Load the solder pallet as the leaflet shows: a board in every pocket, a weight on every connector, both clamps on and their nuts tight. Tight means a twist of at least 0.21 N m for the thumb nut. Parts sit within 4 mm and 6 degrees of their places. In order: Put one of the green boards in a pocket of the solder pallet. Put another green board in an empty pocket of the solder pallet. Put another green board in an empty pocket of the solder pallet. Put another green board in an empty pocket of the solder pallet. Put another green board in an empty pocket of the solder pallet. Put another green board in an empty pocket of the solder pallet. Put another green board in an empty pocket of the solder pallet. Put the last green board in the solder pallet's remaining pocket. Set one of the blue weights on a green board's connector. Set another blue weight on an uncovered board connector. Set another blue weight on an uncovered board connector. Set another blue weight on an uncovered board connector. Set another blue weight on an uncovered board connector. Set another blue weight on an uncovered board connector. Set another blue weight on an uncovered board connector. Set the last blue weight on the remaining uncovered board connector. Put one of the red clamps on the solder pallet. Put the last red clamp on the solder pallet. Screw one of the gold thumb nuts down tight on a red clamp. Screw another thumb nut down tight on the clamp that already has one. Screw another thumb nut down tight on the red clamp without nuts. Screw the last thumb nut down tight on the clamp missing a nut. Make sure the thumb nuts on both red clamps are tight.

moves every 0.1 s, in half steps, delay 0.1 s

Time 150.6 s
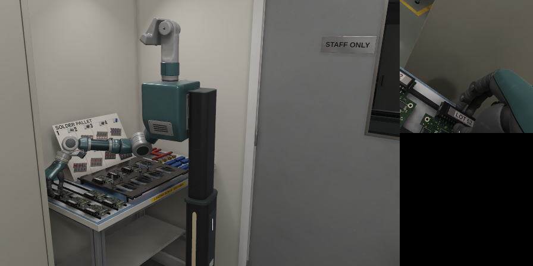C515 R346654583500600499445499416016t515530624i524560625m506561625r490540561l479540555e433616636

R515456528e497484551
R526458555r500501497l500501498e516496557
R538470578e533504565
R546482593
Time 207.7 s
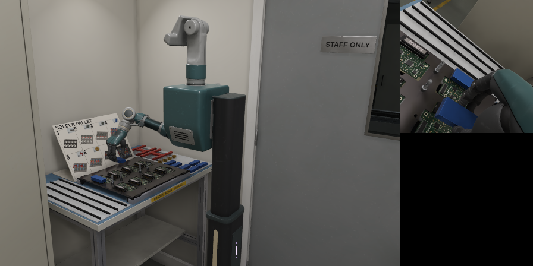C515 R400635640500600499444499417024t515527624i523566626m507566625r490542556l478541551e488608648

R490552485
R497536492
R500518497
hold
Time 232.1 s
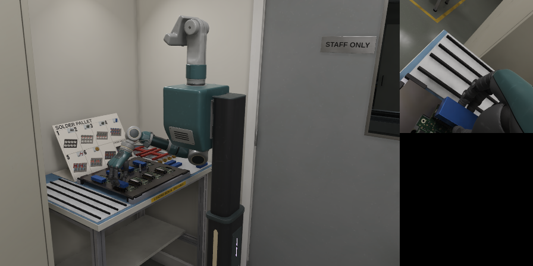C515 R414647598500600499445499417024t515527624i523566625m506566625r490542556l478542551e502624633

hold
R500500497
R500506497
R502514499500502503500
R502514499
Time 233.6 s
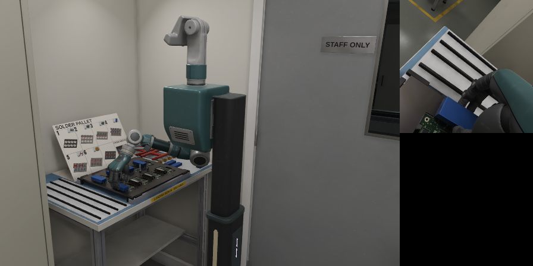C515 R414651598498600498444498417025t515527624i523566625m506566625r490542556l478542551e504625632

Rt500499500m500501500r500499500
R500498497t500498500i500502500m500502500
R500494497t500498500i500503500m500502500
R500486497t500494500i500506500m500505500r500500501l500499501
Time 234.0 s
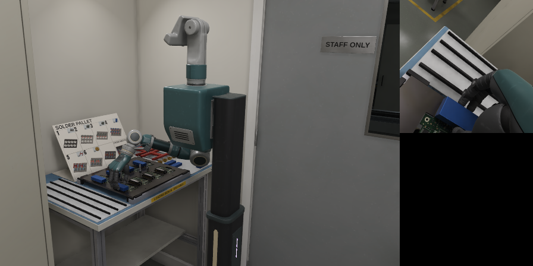C515 R414651598498600498444498417029t515524624i524568625m506569625r490542556l478542551e504625632

R503478500t500492500i500508500m500508500r500498503
R514468512500502500500r500499506l501498505e506498508
R528462526500506500500r500499504l501499503
R549472549499516498500r500500503l501499506
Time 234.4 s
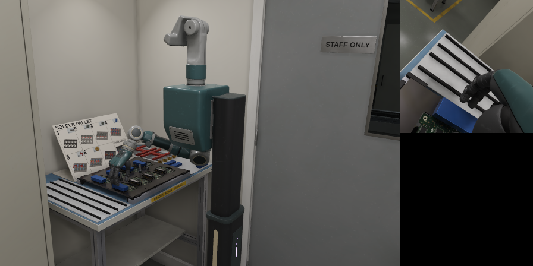C515 R416645600498600498443497418045t514517624i524576625m506576625r490540561l478540554e504624633

R565486567500526497500r500500502l500499504
R573498576502534499500r500500502l500499504
R575504575500538500500r500500502e607488513
R573506576500540500500r500500502e607486503
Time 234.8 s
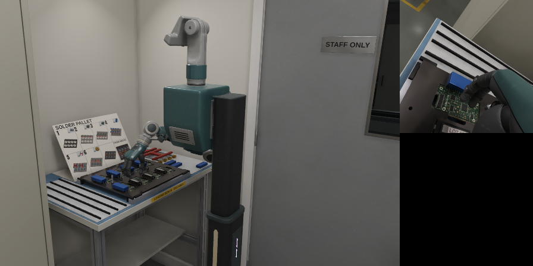C515 R430643615498600498427498432046t514516624i524577625m506577625r490540563l478539559e520623639

R571506577500540497500r500500502e603480500
R571506577500540497500e602472499
R573504576502540499500e599468494
R574504577502540499500e596468486
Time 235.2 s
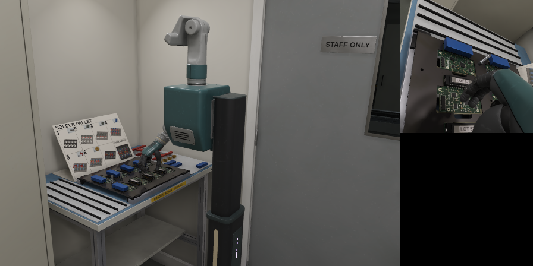C515 R446644632498600498410498457046t514516624i524577625m506577625r490540565l479539559e543618639

R574506577502540499500e587468480
R573506576502540499500e578470472
R573506576502540499500e567474467
R571506577500540500500e558480464
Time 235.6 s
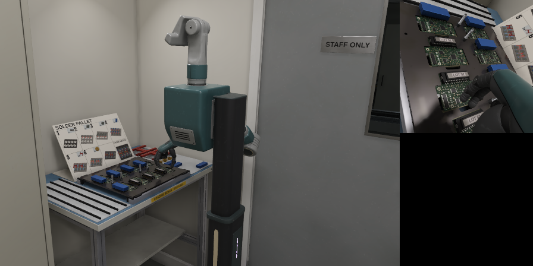C515 R462645650498600498401498486046t514516624i524577625m506577625r490540566l479539559e562612635

R573506578500540500500e548486461
R574506577502540499500e538490461
R574506577500540497500e531492464
R571506577500540497500
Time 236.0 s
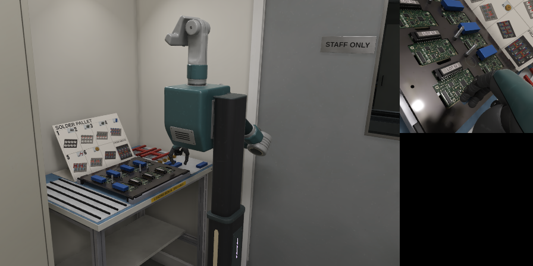C515 R478647667497600498401498516046t514516624i524577625m506577625r490540566l479539559e573608627

R571506577502542499500
R573506578502540499500
R573508576502538499500
R568514572502532499500
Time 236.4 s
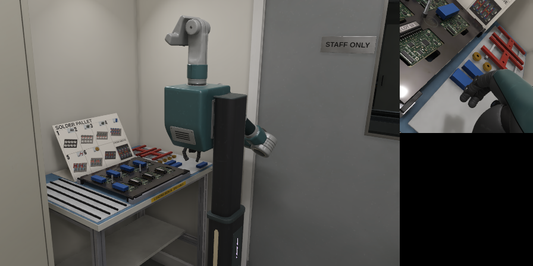C515 R494648685497600499411498545046t514516624i524577625m506577625r490540566l479539559e577607620

R561522565500522497500
R541524544500512497500
R521524522
R506514505
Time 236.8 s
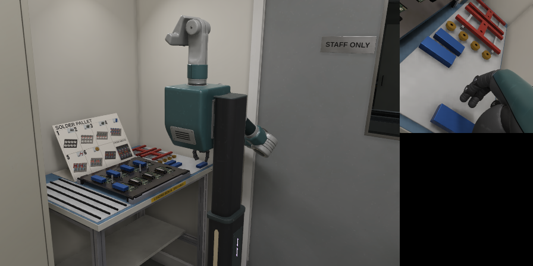C515 R506653697498600498418499557046t514516624i524577625m506577625r490540566l479539559e577607620

hold
hold
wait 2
R496500498
hold
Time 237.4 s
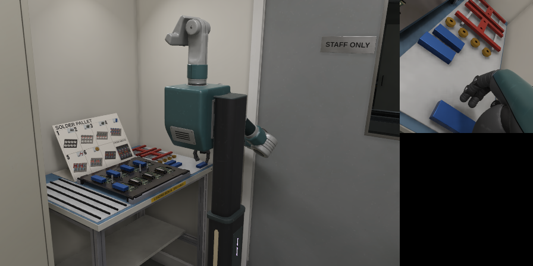C515 R506654697498600499418499557046t514516624i524577625m506577625r490540566l479539559e577608620

hold
hold
R500514497t501505500i500496500m501496500
R500530497
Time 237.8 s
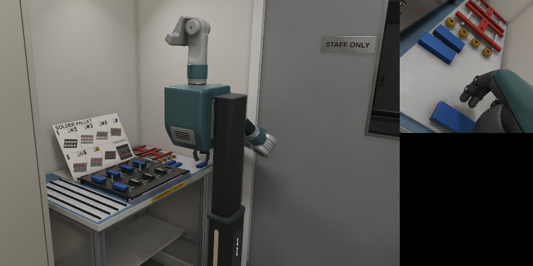C515 R506655697498600499418499557046t514516624i524577625m506577625r490540566l479539559e577608620

R499528498t500505500i500496500m500496500
R499514498501500502500t500504500i500496500m500496500
R499506498t500503500i500496500m500496500
Rt500503500i500496500m500496500
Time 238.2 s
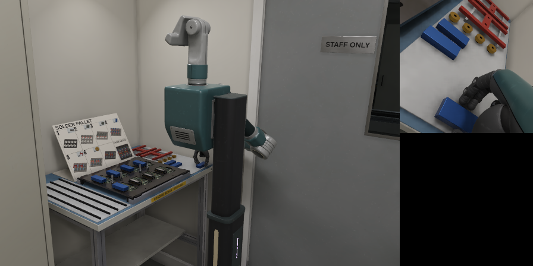C515 R506660697498600499418499557034t515522624i524571625m506571625r490540566l479539559e576609619

Rt500504500i500496500m500496500
Ri500496500m500496500
Rt500504500i500496500m500496500
Rt500502500i500499500m500499500
R500500497t501509498i499497499m500497499r500500499l500500499
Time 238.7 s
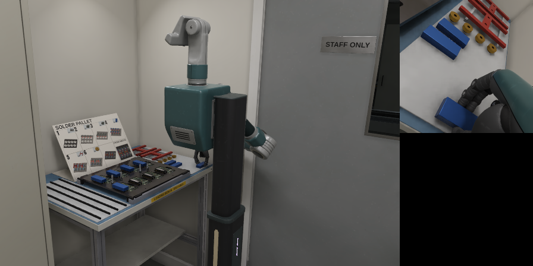C515 R506660697498600499418499557027t515524625i524566625m507566625r490540566l479539559e576609619

R500498497t501515496i499495498m499494497r500500497l501500497
R499490498t501517495i499493498m499493497
R498478497t501517495i499491498m500492497r500500497l501501497
R491462491500498500500t501516496r500500497l501501497
R482450481500494500500
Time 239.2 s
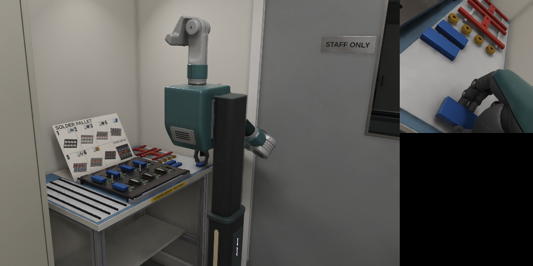C515 R506658697498600499418499557024t515527624i523567625m506566625r490540562l479539556e576609619

R462454461500482500500r500500497l500500498
R442468438500468500500
R428480426500458500500i499492498r500501497l500500498
R422488421500454500500e488498528
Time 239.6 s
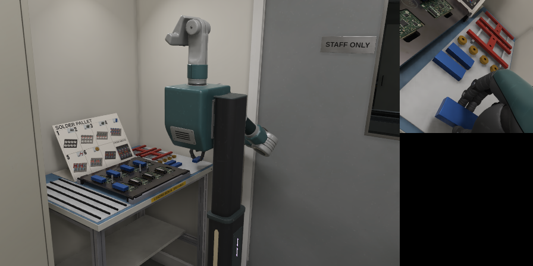C515 R498649689498600499411498546024t515527624i523566625m507566625r491540559l479540554e578606621

R421494419500452500500e481500533
R421496419500450500500r499501499l500501499e477498541
R421496419498450501500e472498547
R421496419498450501500e461502549
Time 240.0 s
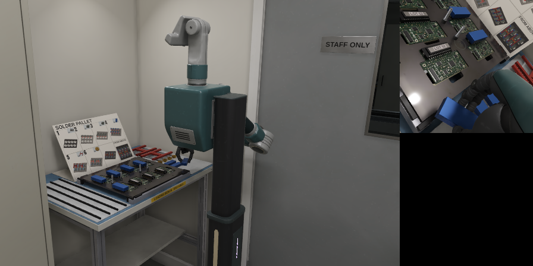C515 R481647672499600500401499512024t515527624i523566625m507566625r490541557l479540552e575606628

R421496419500450500500r500502499l500501499e451506549
R421496419500450500500e441512549
R419496417498450501500e431520544
R421496419498450501500e418526536
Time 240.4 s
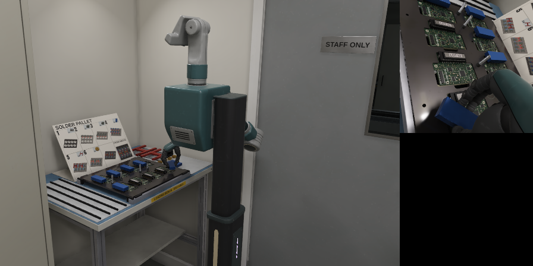C515 R464646655499600499403499474024t515527624i523566625m507566625r490543556l478542551e564607639

R421496419498450501500
R419496417498452501500
R419496417500452503500
R422496418501452502500
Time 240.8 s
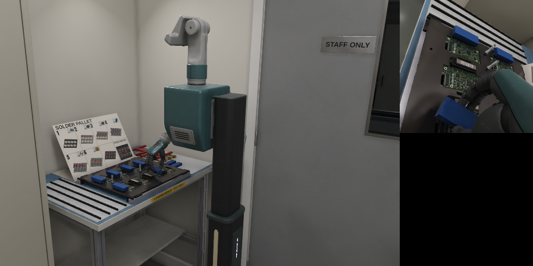C515 R447646637500600499419499441024t515527624i523566625m507566625r490543556l478542551e544613645

R426498423500458500500
R432502428498468501500
R450506447498482501500e436518479
R471510466
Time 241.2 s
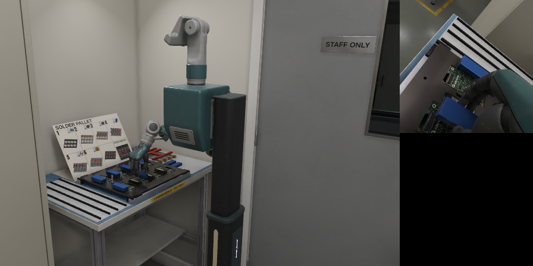C515 R430646621500600499442499419024t515527624i523566625m507566625r490543556l478542551e521618645

hold
R498502494
hold
hold
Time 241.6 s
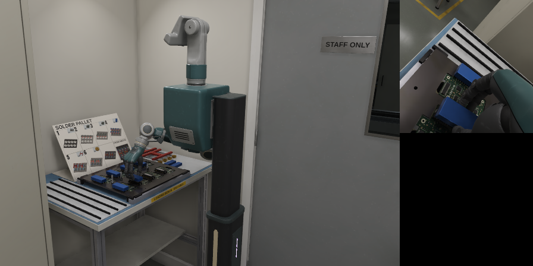C515 R427647617499600499444499417024t515527624i523566625m507566625r490543556l478542551e517620642

R500504497
R503510498498500501500
R503514498
R502512499
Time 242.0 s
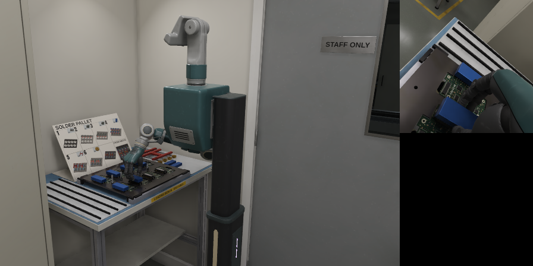C515 R427648617499600498444498417024t515527624i523566625m507566625r490543556l478542551e517620642

R500508497
R499504496
hold
hold
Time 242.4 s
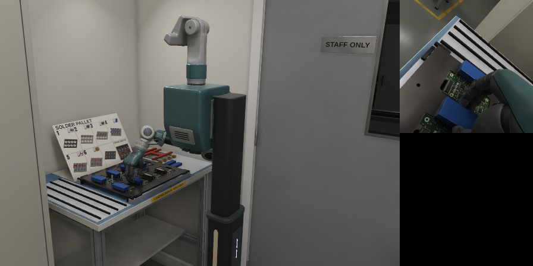C515 R427651617499600498444498417024t515527624i523566625m507566625r490543556l478542551e518621641

hold
hold
hold
R503498498
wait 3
R500500497t501508498i500496499m499496499
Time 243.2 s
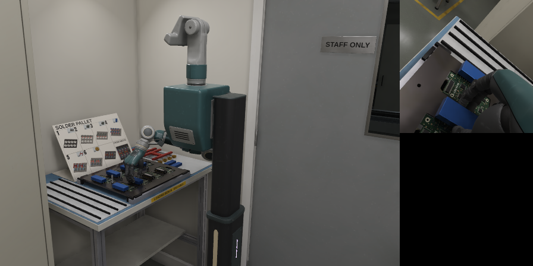C515 R427650617499600498444498417024t515527624i523566625m507566625r490543556l478542551e518621642

R500502497t501500500i500499500m500499500
Rt500499500i500501500m500501500
R500498497t500499500i500502500m500502500
Rt500499500i500503500m500503500
R500494497t500498500i500503500m500503500
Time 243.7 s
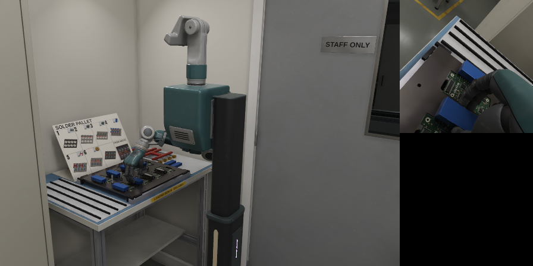C515 R427651617499600498444498417029t515524624i524568625m507568625r490543556l478542551e518621641

R500486497t500496500i500505500m500504500r500498504l500499503
R500476500r500499503
R504458509500504500500m500502500r500498507l501498506
R509444520500512500500m500501500
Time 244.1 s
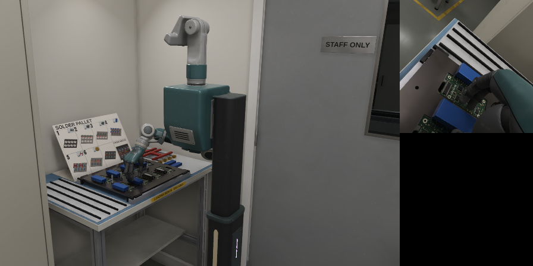C515 R427647617499600498444498417037t515521624i524573625m507572625r490542559l478541554e518620642

R521448544500524500500r500500504l500500503
R530462570500536500500r500500502l500500502
R537480587500548500500r500500502l500500502
R539494597500554500500e572488505
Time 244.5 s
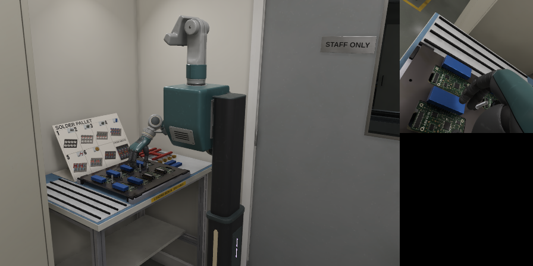C515 R432637629498600498427497431038t515520624i524573625m507573625r490541564l478540558e524616647

R542502600502556499500e569488498
R542504600500556497500r500499501e564486497
R540502602502556499500e557484497
R540504602502556499500e550488494
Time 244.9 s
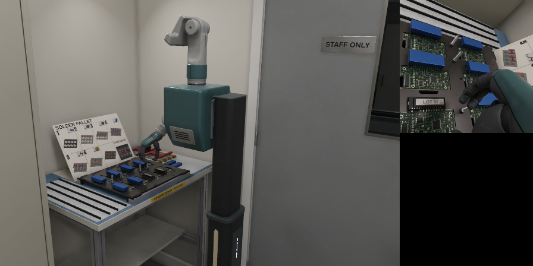C515 R441637652498600497406498467038t515520624i524573625m507573625r490540566l478539559e539613647

R540504602502556499500e541490493
R542504600502556499500e533494491
R543504602502556499500e523496491
R540506602502554499500e514500492
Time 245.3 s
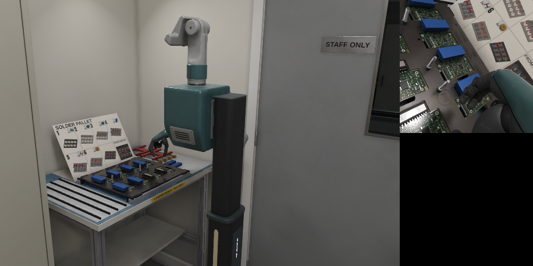C515 R450639675498600498400498509038t515520624i524573625m507573625r490540566l479539559e548611646

R539514597502554499500
R537526591502552499500
R529544572502544499500
R520558549502532499500
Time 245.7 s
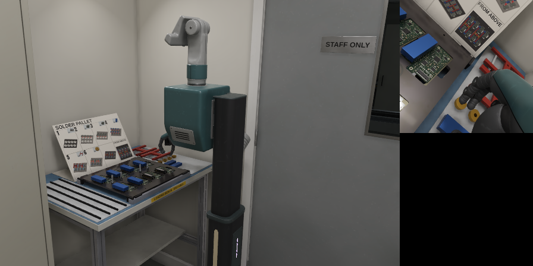C515 R458643696498600498411499547038t515520624i524573625m507573625r490540566l479539559e550612644

R510554525502518499500
R503540508502508499500
R500522497
hold
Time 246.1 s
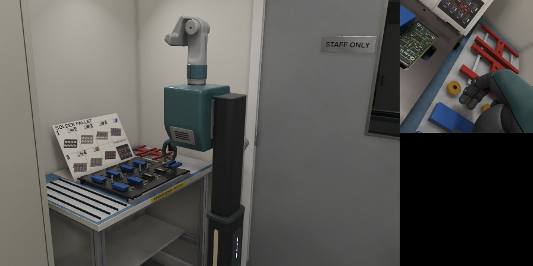C515 R460653701498600498418500557038t515520624i524573625m507573625r490540566l479539559e548615641

hold
hold
R500506497t500502500i500499500m500499500
R500512497t500507499i500496499m500497499r500501499l500500499
R499518496t500502500i500499500m500499500r500501500l500499500
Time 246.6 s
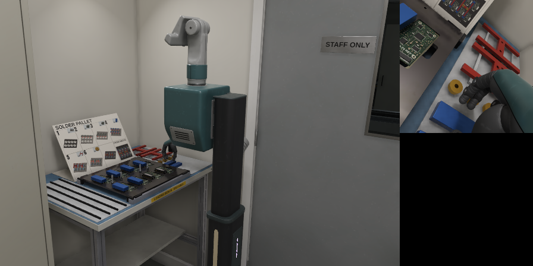C515 R460654701498600498418499557037t515521624i524573625m507573625r490540566l479539559e548616640

R499520496t500507499i500496499m500496499r500500499l500500499
R500518497t500498501i500500501m500500501r500500501l501500501
R502512499
R500506497
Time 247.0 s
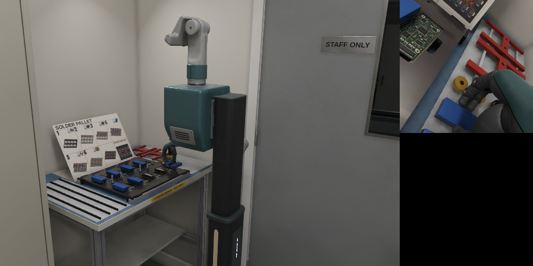C515 R460658701498600498418500557029t515526624i524570625m507570625r490540566l479539559e547617639

hold
hold
hold
Rt500506500i500493500m500494500
hold
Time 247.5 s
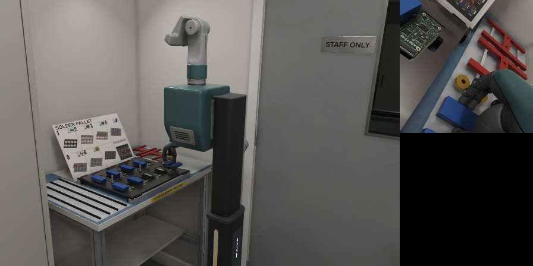C515 R460659701498600498418499557032t515523625i524571626m507571626r490540566l479539560e547617639

Rt500506499i500493499m500494499
Ri500496499m500498499r500500499
Rt501512497i499494498m499495498r500500497l500500498
Rt502519495i498492498m499493497
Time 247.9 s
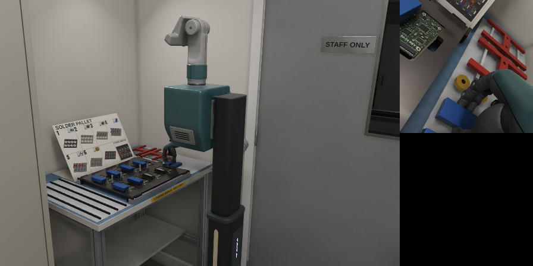C515 R460659701498600498418499557026t515525625i524566626m507567626r490541566l479539560e547617639

R500494497t502520494i498491497m499492497r500500497l500500497
R500486497i499490497r500500497
R500472493501498502500m500492497l501500498
R497460485501494502500r500500497l501501498
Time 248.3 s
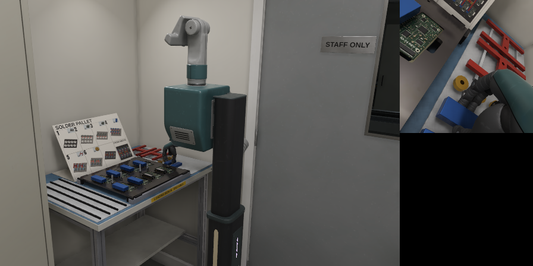C515 R460658701498600498418499557024t515527624i524566626m506566625r490540562l479539556e548617639

R490454465500482500500m500491497l501501498
R482456439500464500500r500500497l500500498
R475460420500448500500l500500498
R473468409500440500500r499501497l500500498e507482517
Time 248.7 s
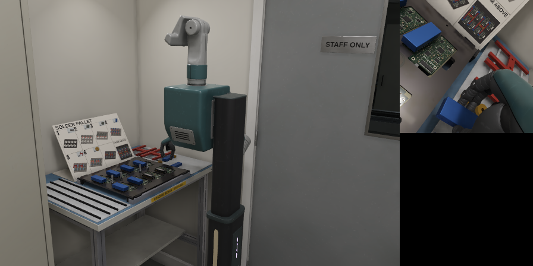C515 R457649692498600499408498540024t515527624i524566626m507566626r491540559l479540554e550614641

R471472403500436500500e498486518
R470474402500432500500e491486521
R471474403500432500500r500501499l500501499
R471474403497434500500
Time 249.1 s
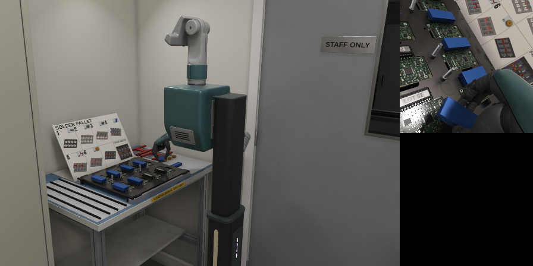C515 R451643672498600500400498493024t515527624i524566626m507566626r490541557l479540552e551610645

R470474402497434500500
R470476402498432501500r500502499l500501499
R469484404498434501500
R471498410500440500500
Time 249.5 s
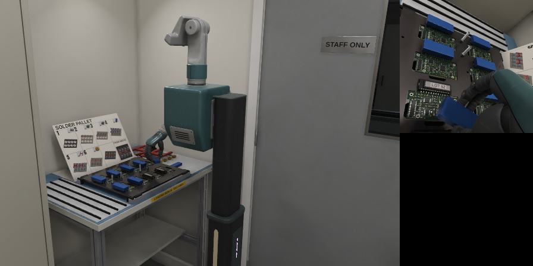C515 R445638651499600499416499446024t515527624i524566626m507566626r490543556l478542551e543609651

R477516426500448500500e448520495
R484536446498460501500
R490544465498474501500
R497538482500488500500
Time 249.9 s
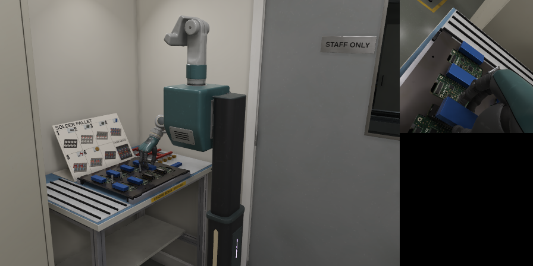C515 R440643637499600499439499421024t515527624i524566626m507566626r490543556l478542550e532613650

R500524493500496500500
hold
hold
hold
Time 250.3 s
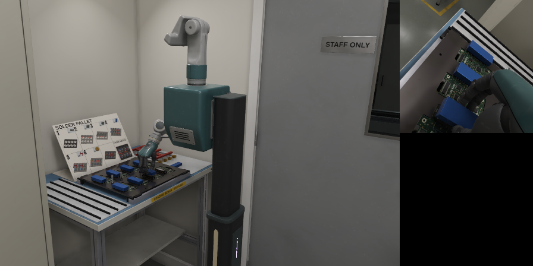C515 R440647636499600499442499418024t515527624i524566626m507566626r490543556l478542550e531614649

R500506497
R502512496501502502500
R502514496
R500510497500502500500
R499508496
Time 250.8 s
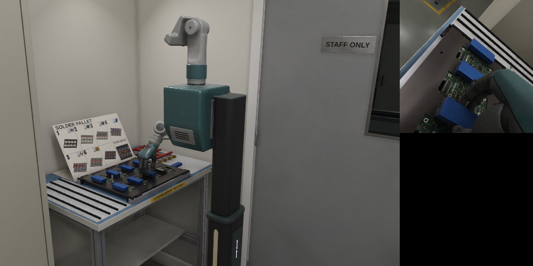C515 R440649636498600499441499419024t515527624i524566626m507566626r490543556l478542550e532615648

R500504497
R500500497
hold
hold
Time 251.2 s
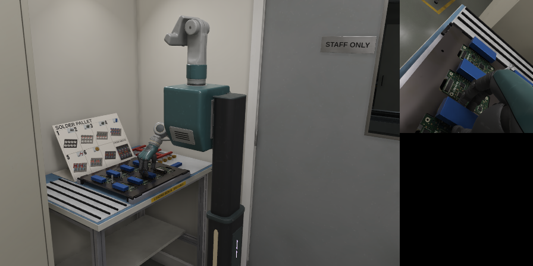C515 R440651636499600499441498419024t515527624i524566626m507566626r490543556l478542550e532615648

R500500497t501509498i499495499m500495499
R500502497t499500500i500499500m500499500
Rt500499500i500501500m500501500
R500498497t500499500i500502500m500502500
Rt500499500i500503500m500503500
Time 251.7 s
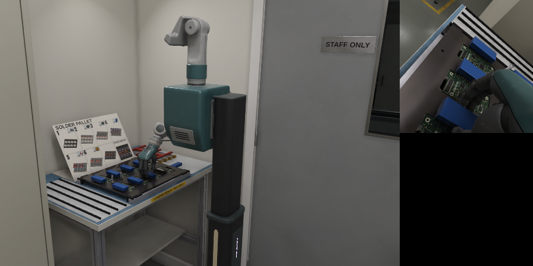C515 R440651636499600499441498419028t515525625i524568626m507568626r490543556l478542550e532615648

R500494497t500498500i500503500m500503500
R500488497t500492500i500508500m500508500r500498504l500498503
R500480500i500508500l500499503
R507470510500506500500r500498507l501498506
R516466526500514500500r500500504l501499503
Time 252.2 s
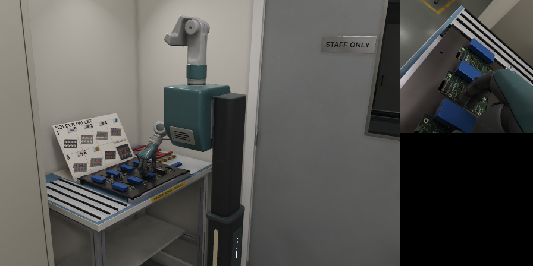C515 R440649636498600499441498419042t515519625i524575626m507575626r490542559l478541553e532614648

R528476546500534500500r500500504l500500502
R536490565500552500500l500500502
R543502575500562500500r500500502e573486485
R543510578500566500500e569492476
